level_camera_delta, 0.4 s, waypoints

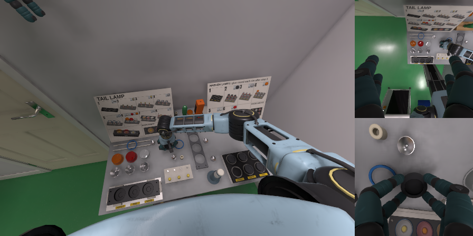R -54 664 282, 0 100 0, -94 0 -33, 30, tips 18 -23 131, 19 23 131, -19 23 131, -19 -21 131. L -359 67 303, 0 100 0, 98 0 18, 112, tips 19 66 131, 19 -66 131, -19 -66 131, -19 66 131. Base. Head -10 54. Camera 713, 0 81 59, 100 0 0

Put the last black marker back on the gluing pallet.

R667469492500507500485t500503499i500496499m500496499r500503499 L502499500 B500500500
